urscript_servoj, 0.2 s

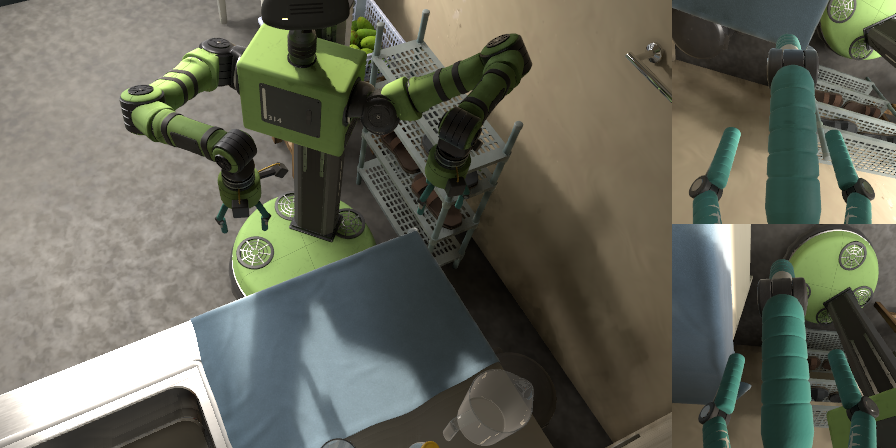R joints 109 9 -80 82 -73 105 -99, 442 20 1067, 0 0 -100, -8 -100 0, 84. L joints 28 131 -8 116 133 -96 16, 272 396 1113, -1 0 -100, 3 -100 0, 85. Torso joints 654. Camera 1068 389 2169, -52 -14 -84, -33 94 5
servoj([1.9010, 0.1601, -1.3932, 1.4269, -1.2697, 1.8326, -1.7254]) # right
rq_move(44) # right
servoj([0.4949, 2.2799, -0.1361, 2.0177, 2.3293, -1.6749, 0.2860]) # left
rq_move(43) # left
set_torso([0.654])

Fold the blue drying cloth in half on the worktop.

servoj([1.9080, 0.0776, -1.4892, 1.1174, -1.3231, 1.7748, -1.7967]) # right
rq_move(70) # right
servoj([0.4667, 2.2743, -0.1711, 2.0615, 2.3210, -1.6159, 0.3693]) # left
rq_move(70) # left
